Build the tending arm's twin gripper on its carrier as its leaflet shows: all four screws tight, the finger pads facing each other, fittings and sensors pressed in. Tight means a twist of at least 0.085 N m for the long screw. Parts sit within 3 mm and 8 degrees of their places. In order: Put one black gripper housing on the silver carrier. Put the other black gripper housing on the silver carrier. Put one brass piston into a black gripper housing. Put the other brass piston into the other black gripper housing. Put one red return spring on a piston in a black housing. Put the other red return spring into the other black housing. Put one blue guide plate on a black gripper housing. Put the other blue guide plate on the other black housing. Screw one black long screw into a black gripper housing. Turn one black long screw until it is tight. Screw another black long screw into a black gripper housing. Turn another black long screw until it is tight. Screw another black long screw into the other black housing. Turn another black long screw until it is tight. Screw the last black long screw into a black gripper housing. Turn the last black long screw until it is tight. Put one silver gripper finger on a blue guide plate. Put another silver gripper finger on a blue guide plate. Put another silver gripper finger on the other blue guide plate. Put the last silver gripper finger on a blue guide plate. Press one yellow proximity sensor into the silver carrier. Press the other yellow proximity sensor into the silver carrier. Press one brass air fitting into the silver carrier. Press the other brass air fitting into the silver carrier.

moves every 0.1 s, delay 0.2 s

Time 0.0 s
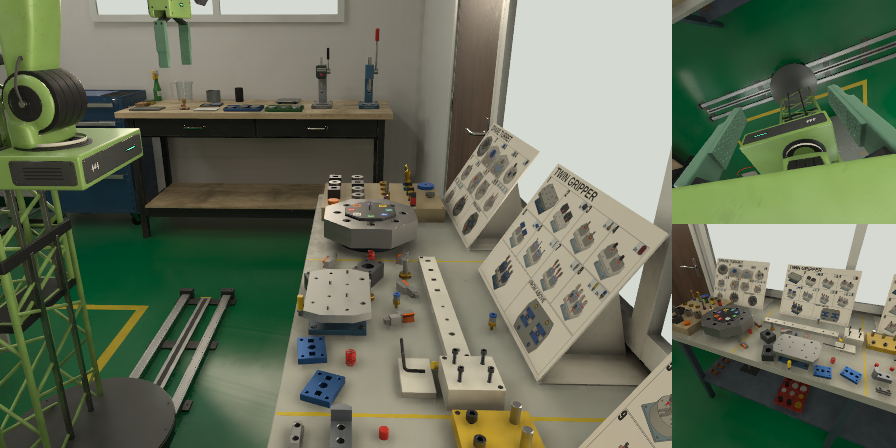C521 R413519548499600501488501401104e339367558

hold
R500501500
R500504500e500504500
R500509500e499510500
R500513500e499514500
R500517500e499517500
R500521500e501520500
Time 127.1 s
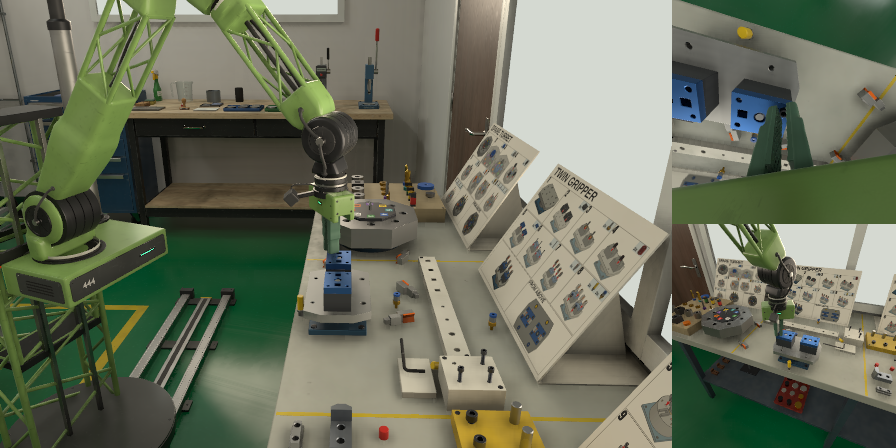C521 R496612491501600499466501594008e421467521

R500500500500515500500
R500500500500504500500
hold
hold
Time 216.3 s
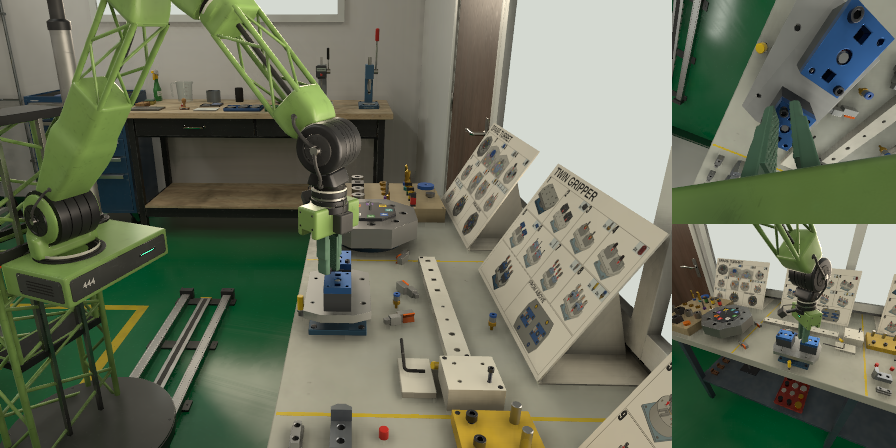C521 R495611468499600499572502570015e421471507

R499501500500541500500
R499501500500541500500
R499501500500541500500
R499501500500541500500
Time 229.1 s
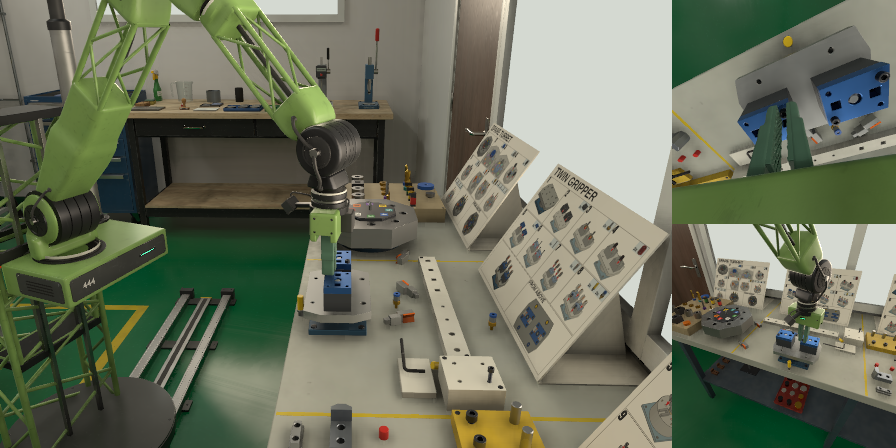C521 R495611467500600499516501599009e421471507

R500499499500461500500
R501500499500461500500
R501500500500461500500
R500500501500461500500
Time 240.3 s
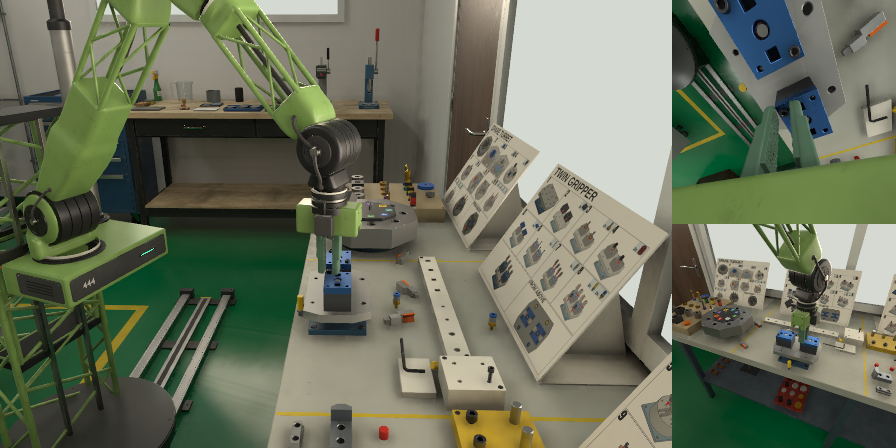C521 R496611469498600499600502494016e421471507

R500500500500459500500
R500500500500459500500
R500500500500467500500
R500500500500484500500
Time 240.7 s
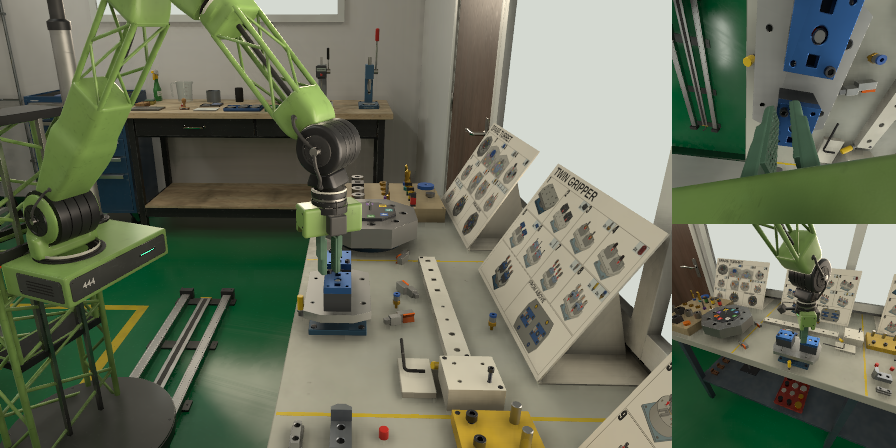C521 R496611468499600498584502554016e421471507

hold
hold
hold
R500500500500517500484
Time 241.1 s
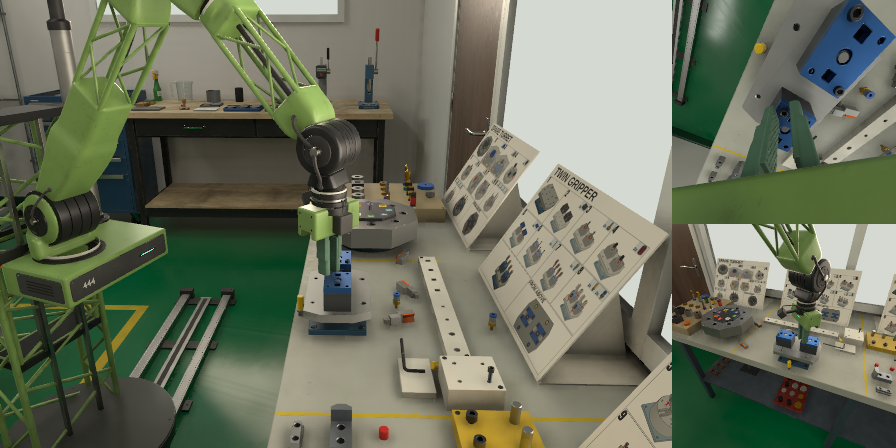C521 R495611468499600498570502571016e421471507

R500501500500535500500
R500501500500541500500
R500500500500541500500
R500500500500541500500
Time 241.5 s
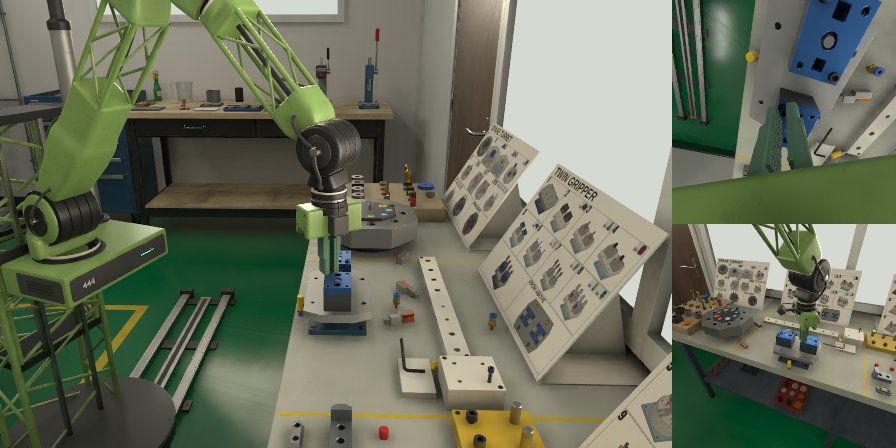C521 R496611469499600499593502536008e421471507

R500500500500541500500
R500500500500540500500
R500500500500540500500
R500500500500541500500
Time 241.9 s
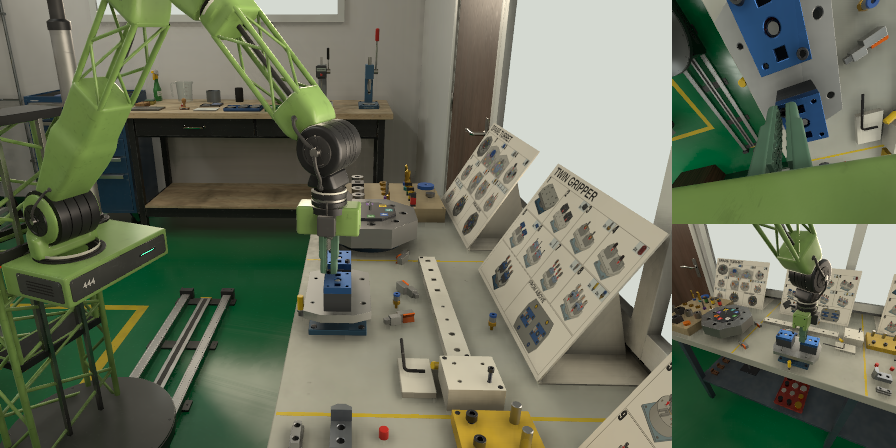C521 R497611469498600500597502475007e421471507

R500500500500541500500
R500500500500541500500
R500500500500541500500
R500500500500541500500
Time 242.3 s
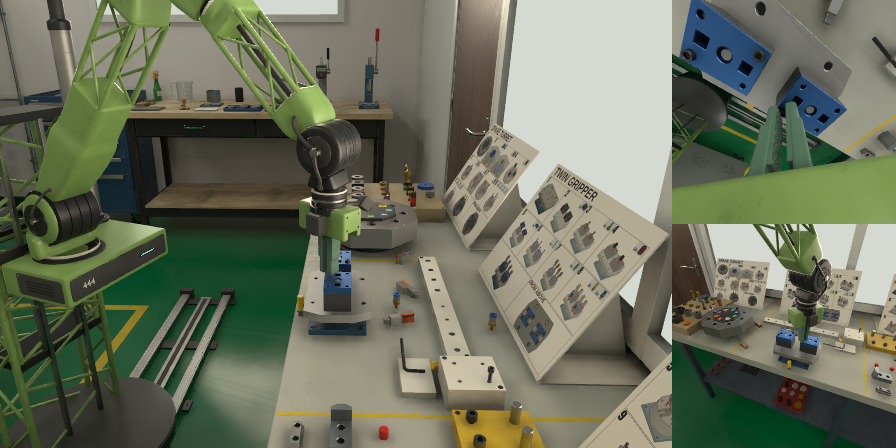C521 R498611469498600501564502423007e421471507

R500500500500541500500
R500500500500540500500
R500500500500540500500
R500500500500541500500
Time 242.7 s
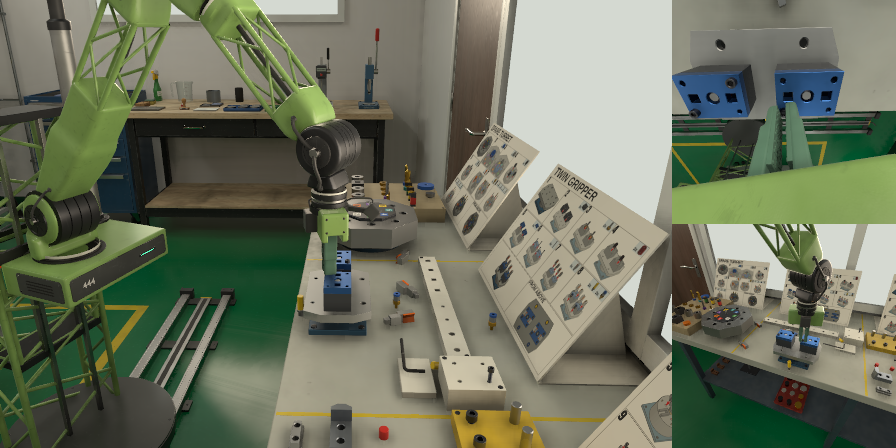C521 R498611468499600501506502400007e421471507

R500500500500541500500
R500500500500541500500
R501500500500541500500
R500500500500541500500
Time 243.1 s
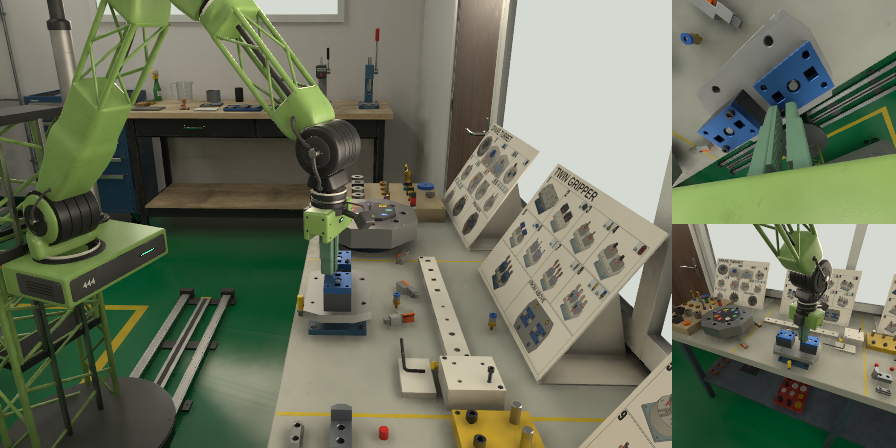C521 R498611467500600502440502420007e421471507

R500500500500540500500
R500500500500540500500
R500500500500541500500
R500500500500540500500
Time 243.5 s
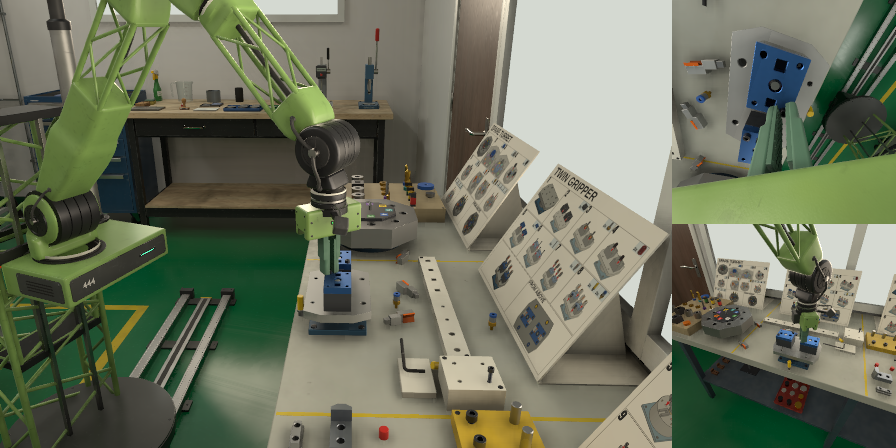C521 R498611466501600501405502470007e421471507

R500500500500539500500
R500500500500539500500
R500500500500539500500
R500500500500539500500
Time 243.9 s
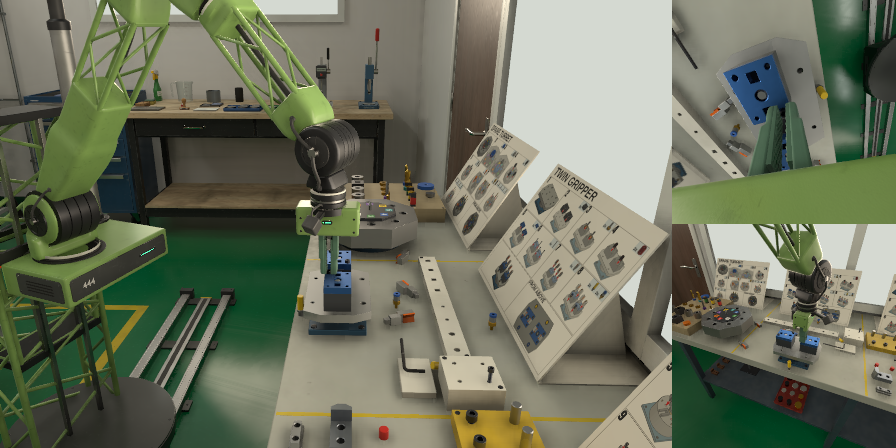C521 R497611466502600500405501530007e421471507

R500500500500539500500
R500500500500539500500
R500500500500539500500
R500500500500538500500
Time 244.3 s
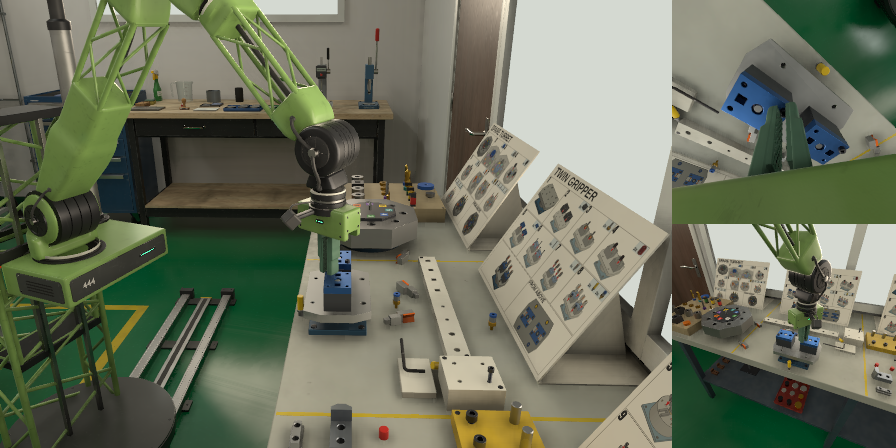C521 R496611466502600499432501574007e421471507

R500500500500538500500
R500500500500539500500
R500500500500539500500
R500500500500531500500
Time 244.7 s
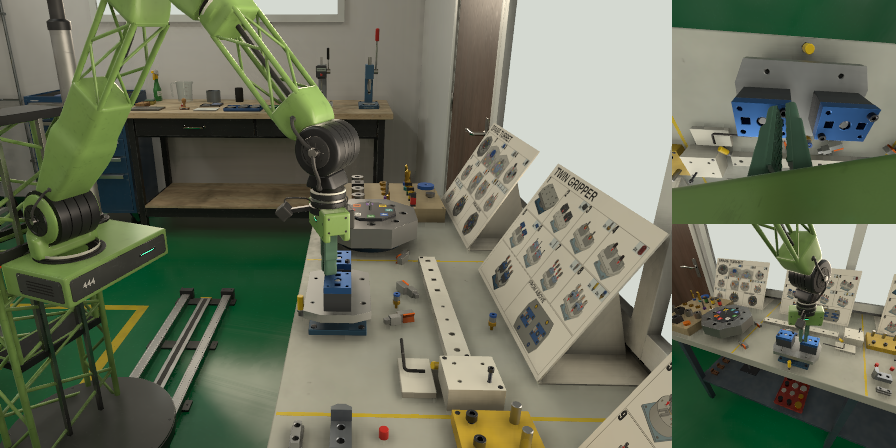C521 R495611467501600499493501600007e421471507

R500500500500516500500
hold
hold
R501500500500483500514
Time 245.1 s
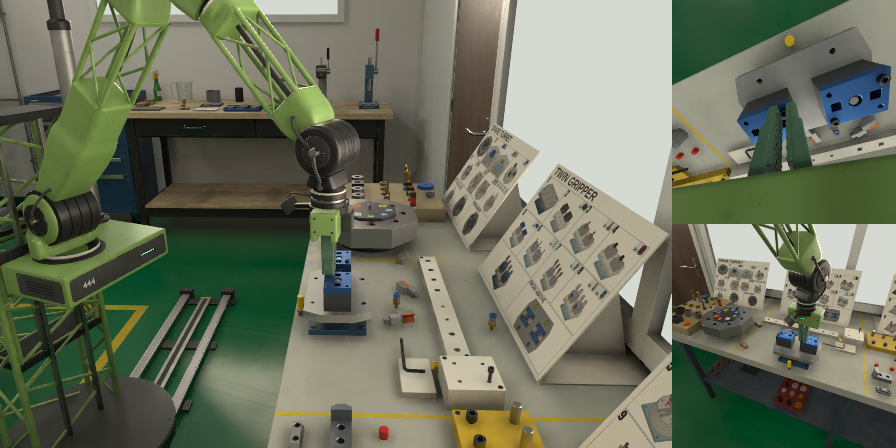C521 R495612467501600498514501599007e421471507

R501499500500466500508
R500500501501460500500
R500500501501460500500
R500500500500460500500
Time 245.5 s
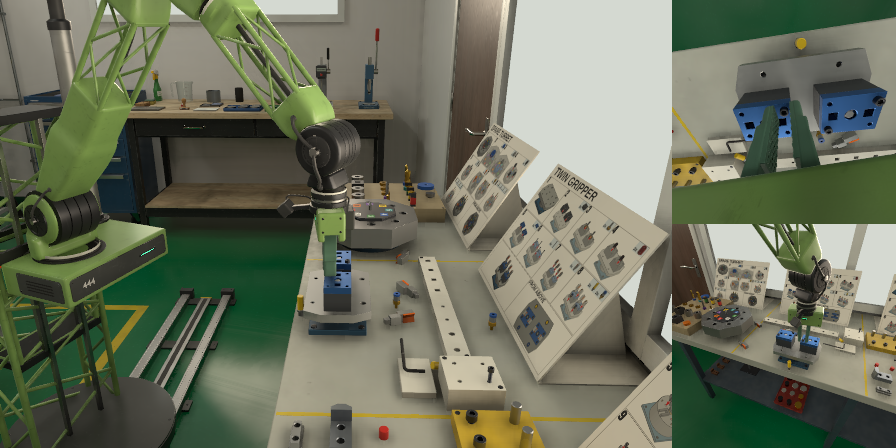C521 R496611467501600500466501594016e421471507

R500500500500459500500
R500500500500459500500
R500500499500459500500
R500500500500459500500
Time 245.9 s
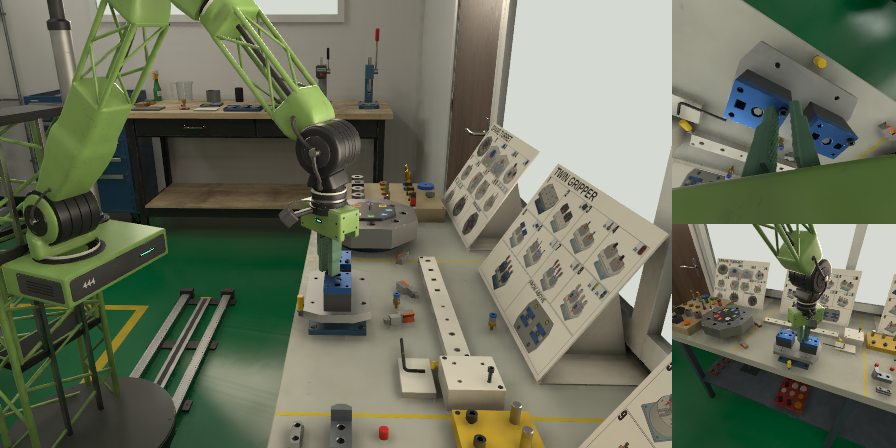C521 R497611466501600500418501557016e421471507

R500500500500459500500
R500500500500459500500
R500500500500460500500
R500500500500460500500
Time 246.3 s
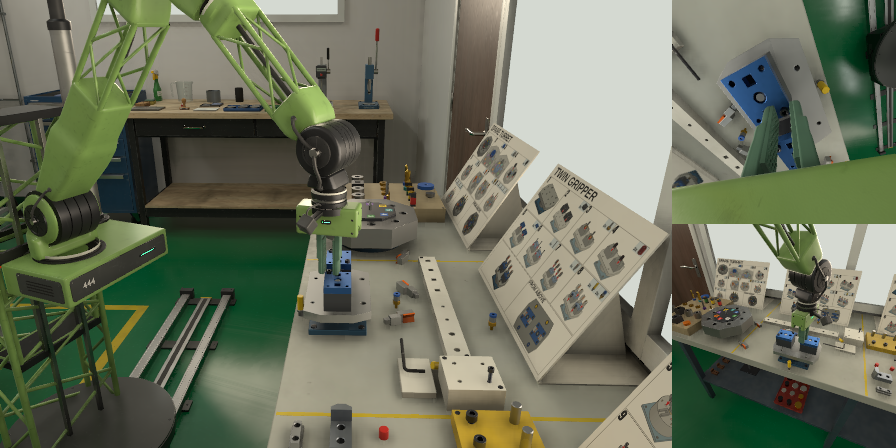C521 R498611466501600501400501497016e421471507

R500500500500459500500
R500500500500459500500
R501500500500459500500
R501500500500459500500
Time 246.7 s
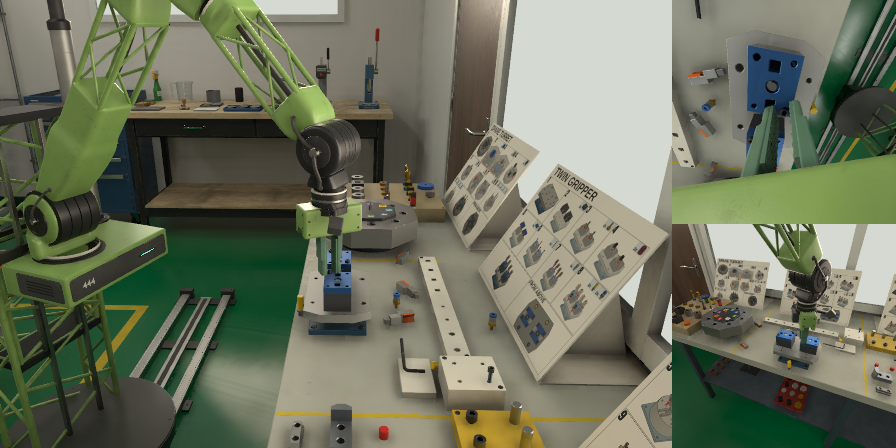C521 R498611467500600501421501439016e421471507

R500500500500459500500
R500500500500459500500
R500500500500459500500
R500500500500460500500
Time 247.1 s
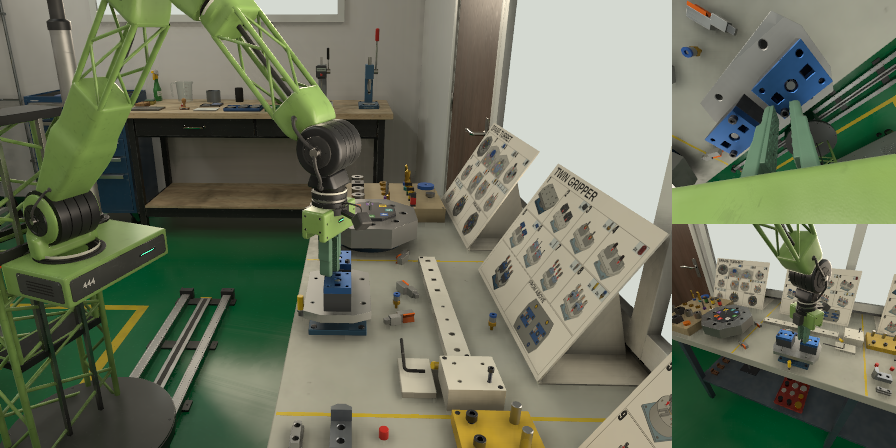C521 R499611468500600501472501404016e421471507

R500500500500460500500
R500500500500459500500
R500500500500459500500
R500500500500459500500
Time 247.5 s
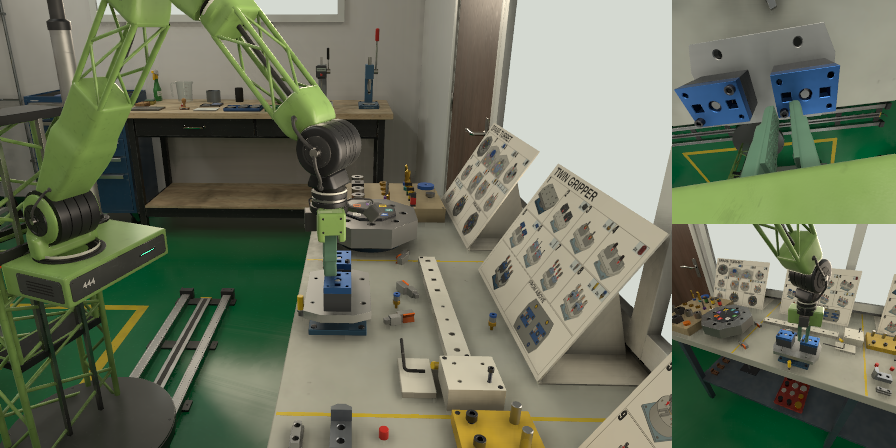C521 R498611469499600501533501406016e421471507

R500500500500459500500
R500500500500459500500
R500500500500459500500
R500500499500460500500
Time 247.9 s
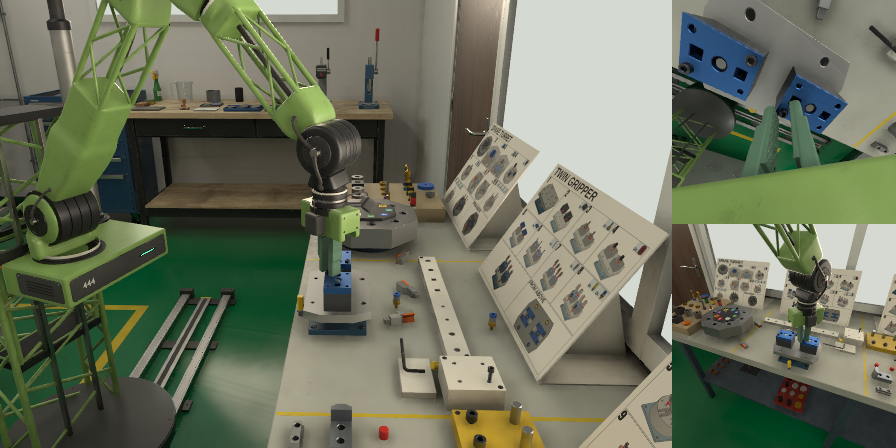C521 R498611469499600500578501437016e421471507

R500500499500460500500
R500500500500459500500
R500500500500459500500
R500500500500459500500
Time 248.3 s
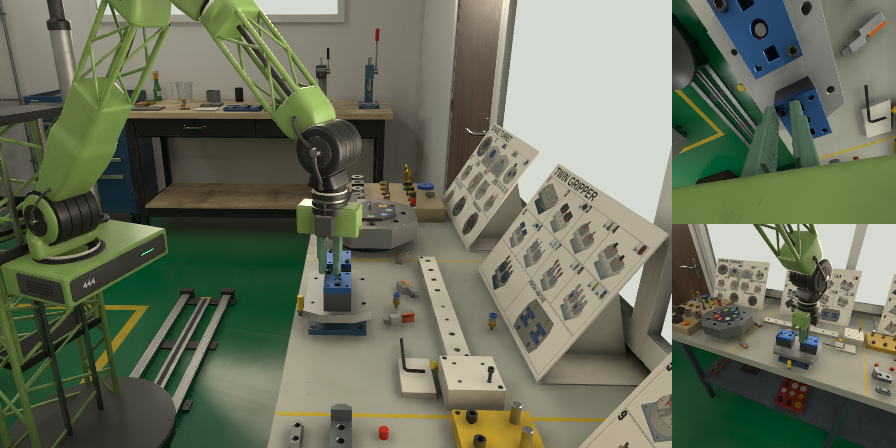C521 R497611469499600499600501502016e421471507

R500500500500459500500
R500500501500459500500
R500500501500461500500
R500499500500475499500
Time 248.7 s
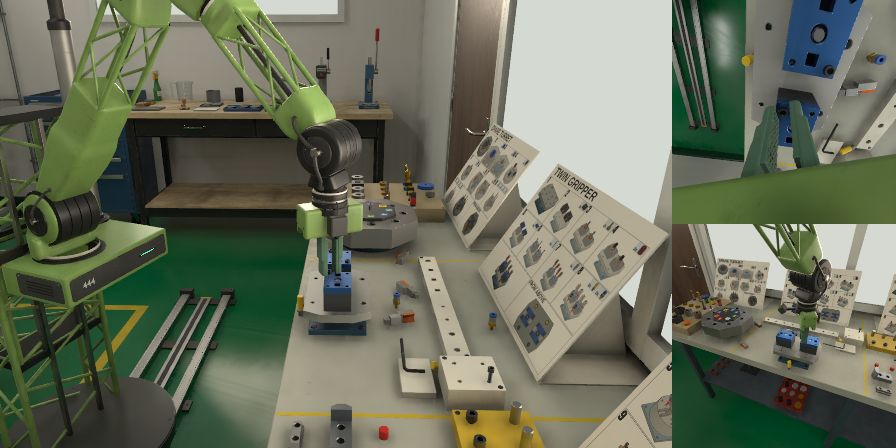C521 R496611468499600499584501554016e421471507

hold
R500500500500499500500
R500501500
hold
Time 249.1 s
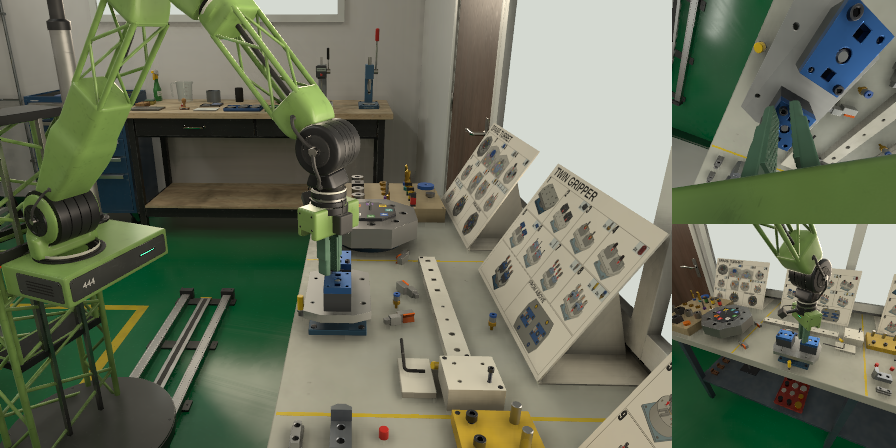C521 R496611468500600499570501572016e421471507

hold
R499500500500518500484
R499501500500535500500
R499500500500540500500
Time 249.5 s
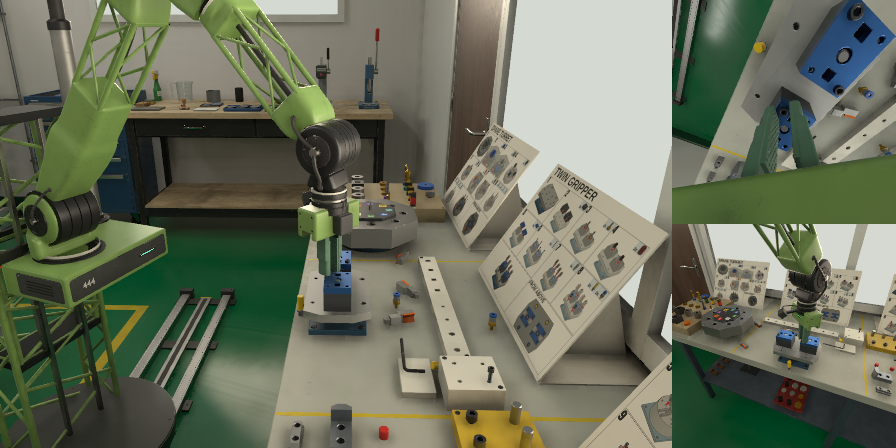C521 R496611468500600499577501564013e421471507

R499500500500539500500
R499500500500539500500
R499500500500539500500
R499500500500539500500
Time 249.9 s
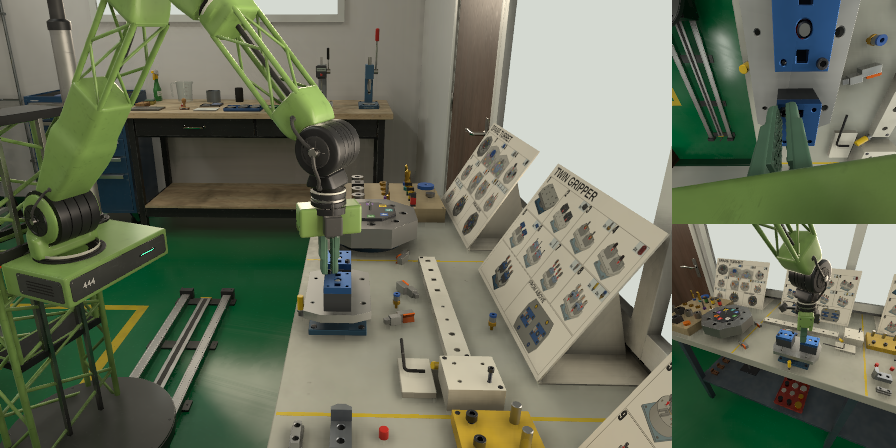C521 R496611469499600499600501508007e421471507

R499500500500539500500
R499500500500539500500
R500500500500539500500
R500500500500539500500
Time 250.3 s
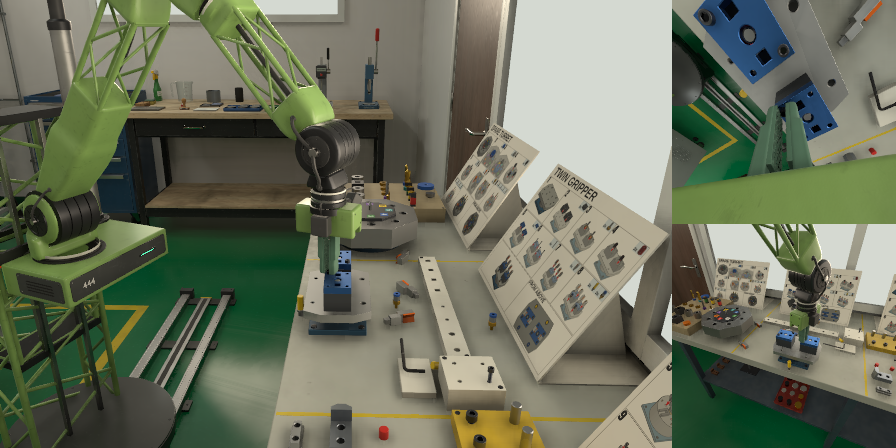C521 R497611469499600500583501444007e421471507

R499500500500540500500
R499500500500541500500
R499500500500541500500
R499500500500541500500
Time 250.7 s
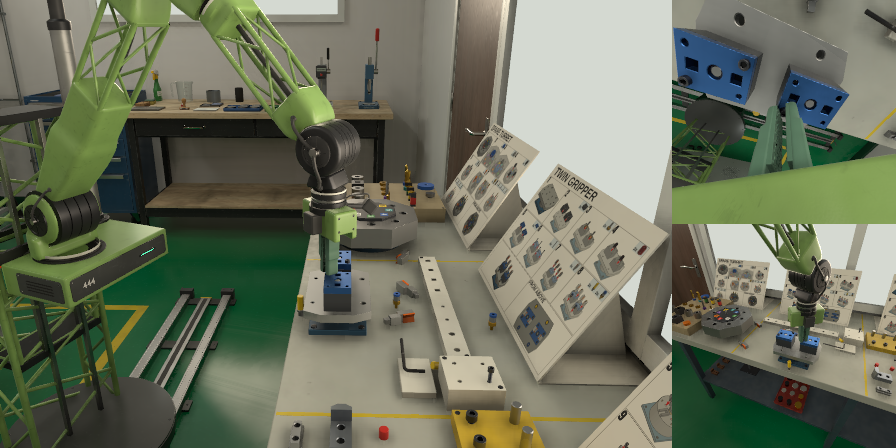C521 R498611469499600500535501406007e421471507

R499500500500541500500
R499500500500541500500
R500500500500541500500
R500500500500540500500
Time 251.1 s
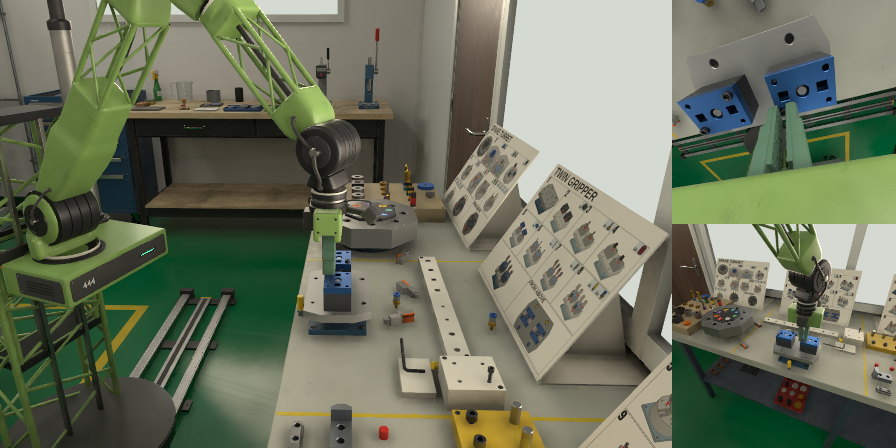C521 R498611468499600501481501402007e421471507

R500500500500540500500
R500500500500541500500
R500500500500541500500
R499500500500541500500
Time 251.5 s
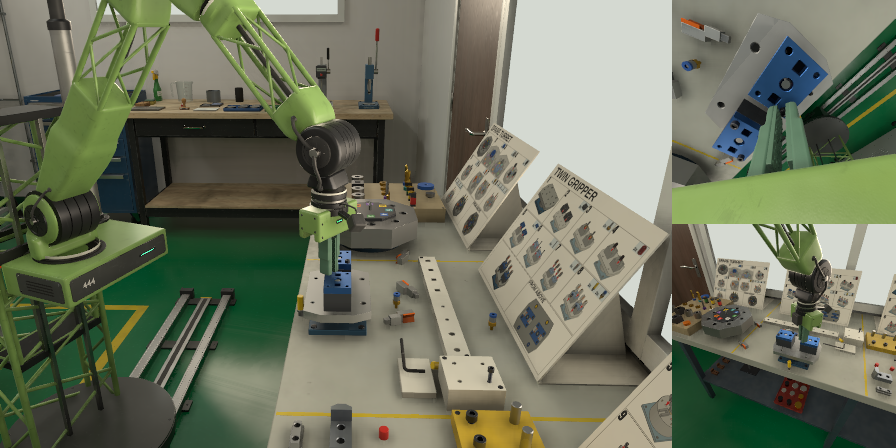C521 R498611467500600501422501438007e421471507

R500500500500541500500
R500500500500541500500
R500500500500541500500
R500500500500541500500
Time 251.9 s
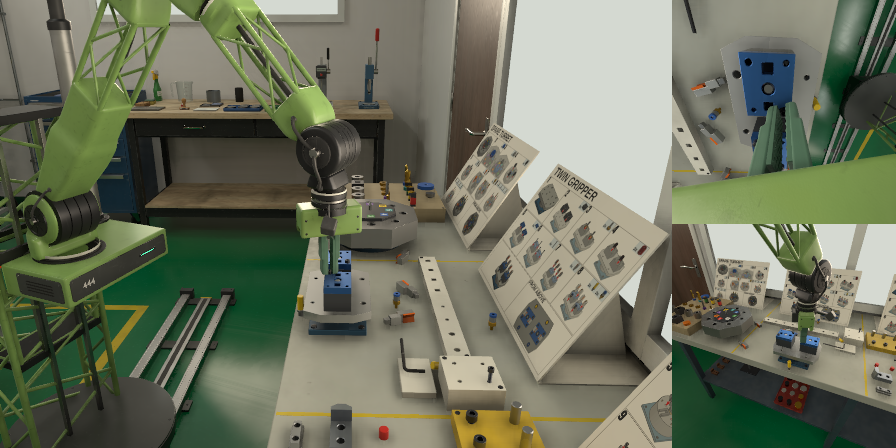C521 R498612466501600501401501488007e421471507

R500500500500541500500
R500500500500540500500
R500500500500539500500
R500500500500539500500
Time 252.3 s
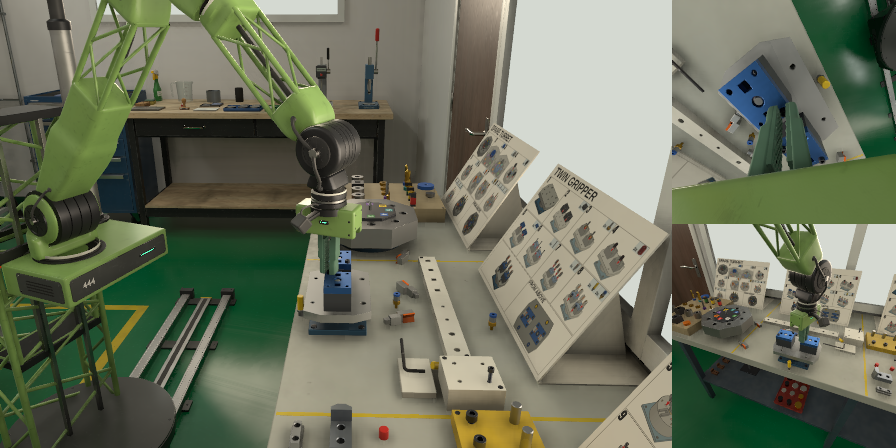C521 R497612466501600500412501548007e421471507

R500500500500540500500
R500500500500535500500
R500500500500493500500
hold
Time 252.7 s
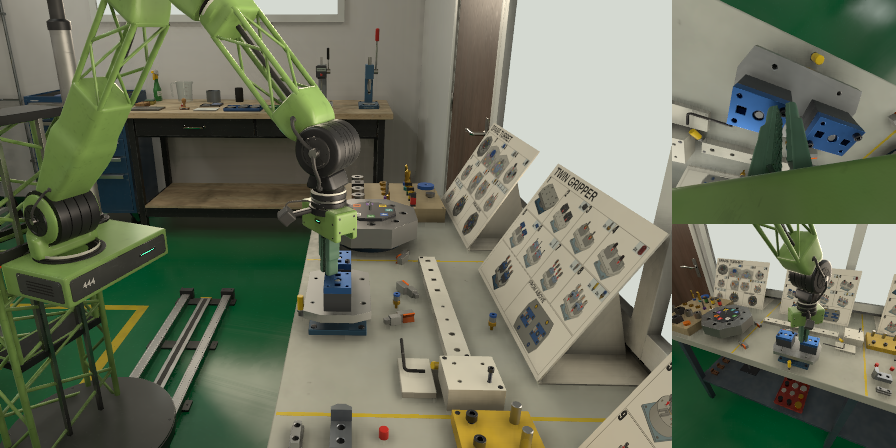C521 R496612466501600500452501588007e421471507

hold
hold
hold
R500500500500500500515
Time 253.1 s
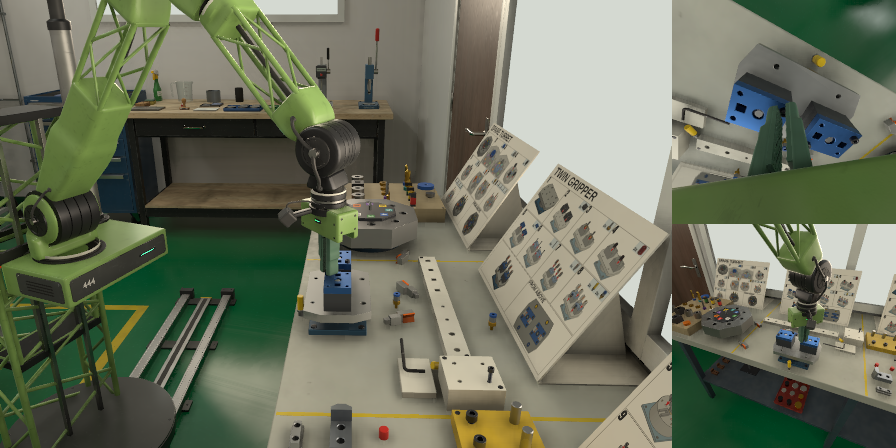C521 R496612466501600500437501578007e421471507

R500500500500500500509
hold
hold
hold
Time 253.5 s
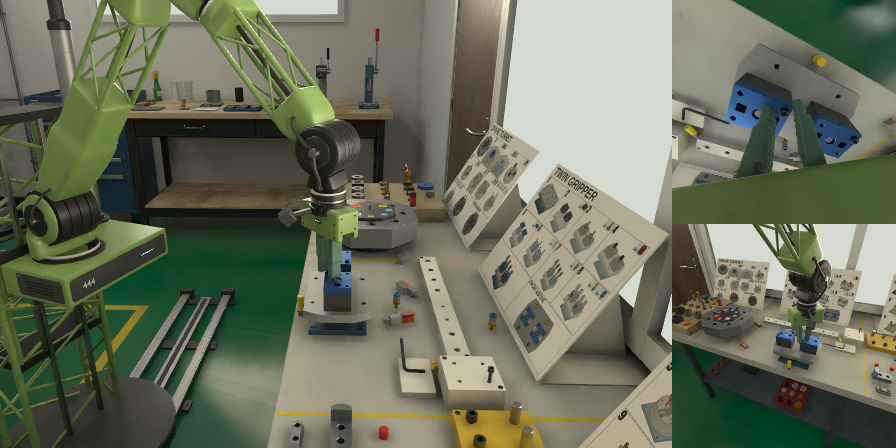C521 R496612466501600500437501578023e421471507

hold
R500500500500500500504
hold
hold
hold
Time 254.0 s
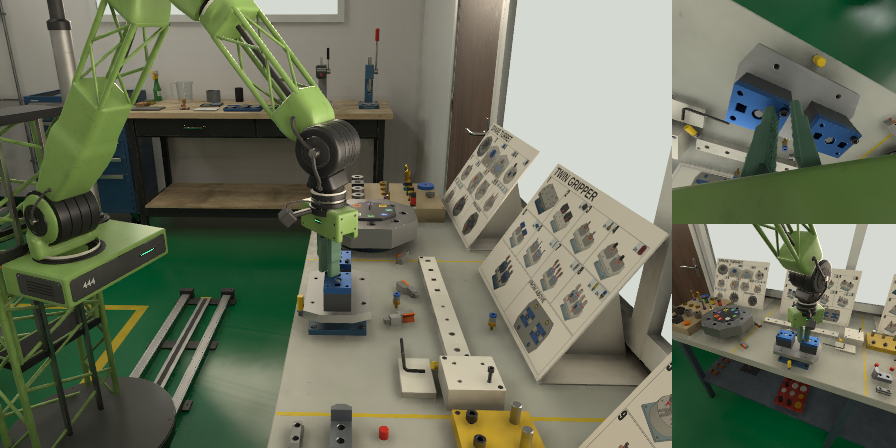C521 R496612466501600500437501578017e421471507

R500498500
R500488500500499500500
R501479499500496500500
R505482495500485500500
R512491489500473500500
R517497484500467500500
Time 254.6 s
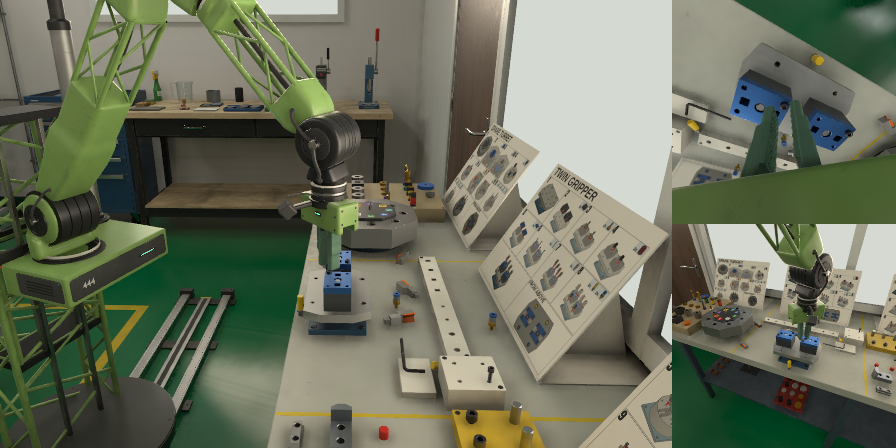C521 R496606466501600500433501574017e418469508

R521499480500466500500
R525501477500466500500
R527502475500466500500
R528501475500466500500
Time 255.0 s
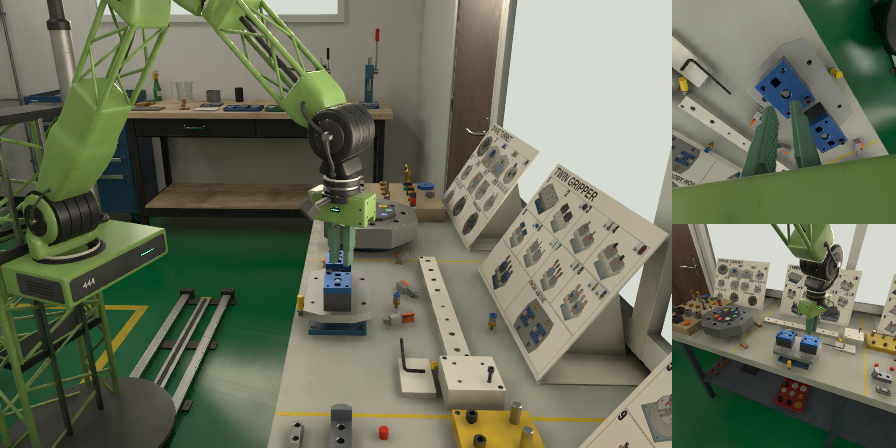C521 R507604457501600501404501527017e424475503

R529502474500466500500
R529503474500466499500
R528503474500466499500
R529502474500466500500
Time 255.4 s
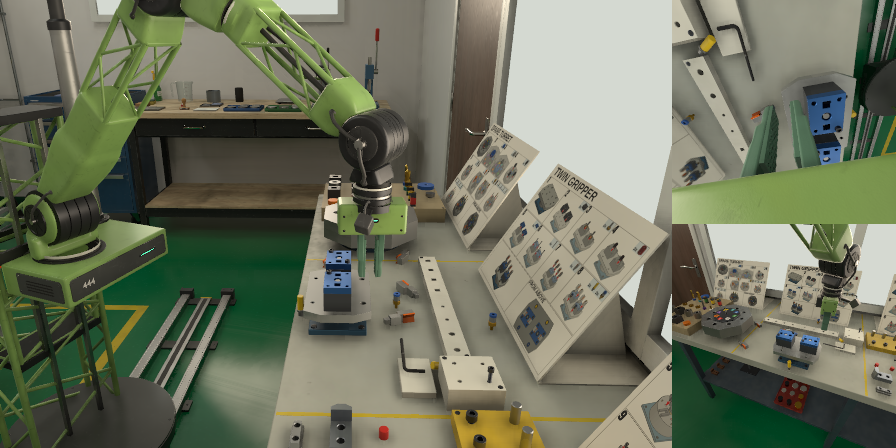C521 R519605447500600501402500481017e432484496

R529504474500466500500
R528506474500466499500
R528506474499466499500
R529507474499466500500
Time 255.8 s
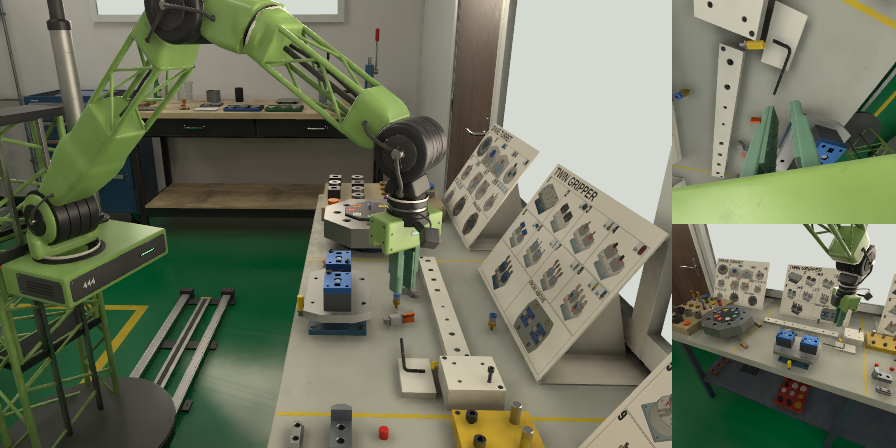C521 R532606436499600502424501435017e441496488

R529508475500466500500
R529510474500466499500
R528510475500466499500
R526511476500466499500
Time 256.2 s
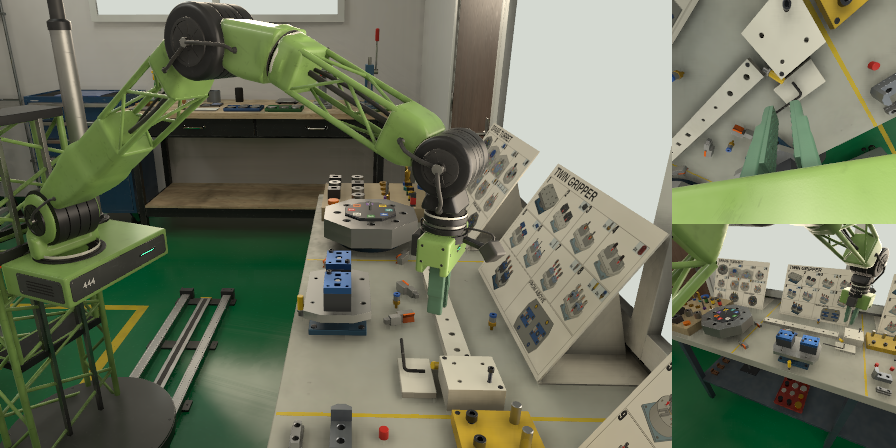C521 R546610424499600502474501404017e451512481

R524513477500466499500
R520514480499468500500
R516516485499471500500
R510514491500477499500
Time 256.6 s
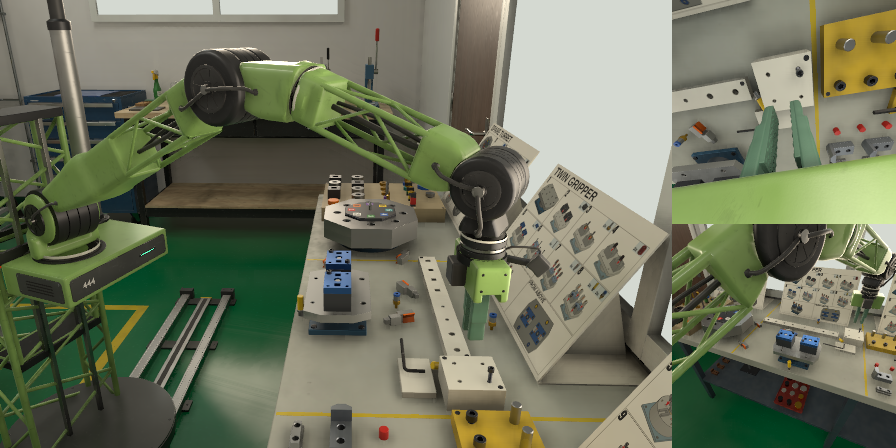C521 R555614415499600501519502402017e459531474

R506512495500484499500
R503506498500491500500
hold
hold
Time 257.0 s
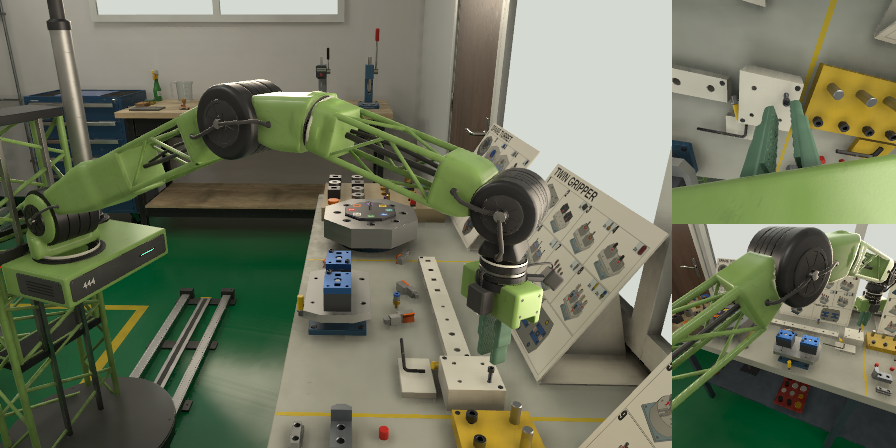C521 R559620412499600501548501412017e462538471

hold
hold
R500500500500500500506
hold
hold
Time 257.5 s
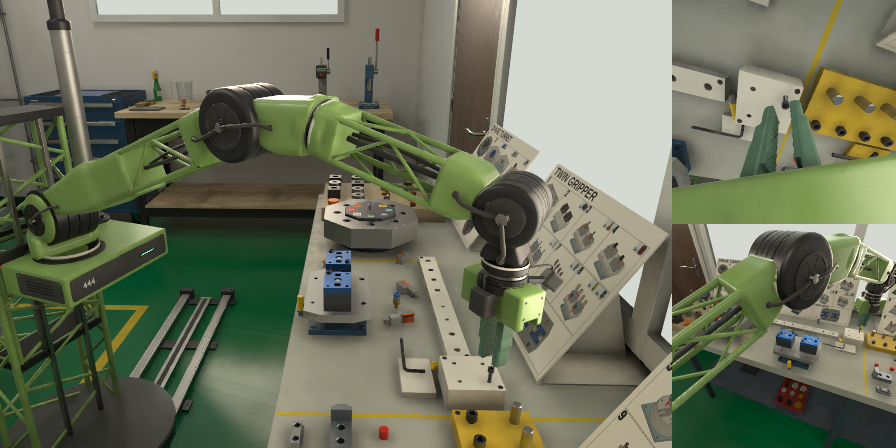C521 R559620412498600501549501413017e462538471

hold
hold
hold
hold
hold
